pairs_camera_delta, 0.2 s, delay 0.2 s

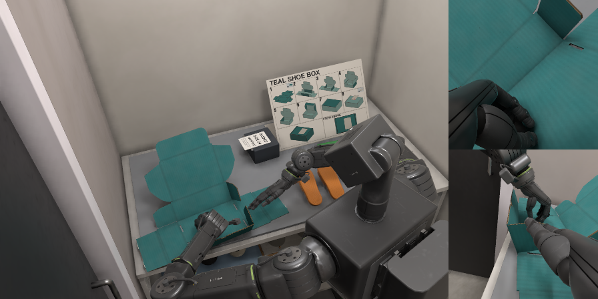R 179 214 1440, 4 98 19, -100 5 -4, 24, tips 47 87 63, 22 119 82, 3 129 86, -15 122 82, -33 103 72. L -47 285 1452, 7 71 71, 40 63 -67, 5, tips 12 -30 105, 18 -48 106, 3 -48 106, -10 -48 103, -23 -50 92. Base. Camera 1203, -9 -74 -67

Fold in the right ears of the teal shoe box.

R: position x=-4 y=-50 z=+71 rotation rx=+11.6 ry=-4.7 rz=+2.2 grip=+1 index index_x=+0 index_y=+1 index_z=-1 middle middle_x=+0 middle_y=+0 middle_z=+0 ring ring_x=+0 ring_y=+0 ring_z=+0 little little_x=+0 little_y=+0 little_z=-1 | L: position x=-1 y=+5 z=+5 rotation rx=+0.0 ry=-0.1 rz=+0.0 grip=+1 thumb thumb_x=+1 thumb_y=+0 thumb_z=+0 index index_x=+0 index_y=+0 index_z=+0 middle middle_x=+0 middle_y=-1 middle_z=+0 ring ring_x=+0 ring_y=+0 ring_z=+0 little little_x=+0 little_y=+0 little_z=+0 | base forward=+0 left=+0 turn_left=+0.0
